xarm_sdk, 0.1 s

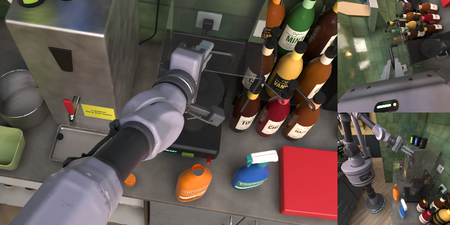R 558 278 636, 79 42 -44, -33 -32 -89, 10. Camera 207 -32 1303, 29 33 -90, 81 -59 4
arm.set_servo_cartesian([557.8, 277.8, 636.0, -116.5, -6.5, -58.9])
arm.set_gripper_position(77)

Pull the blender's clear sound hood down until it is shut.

arm.set_servo_cartesian([543.0, 260.6, 600.3, -118.0, -7.6, -59.0])
arm.set_gripper_position(59)
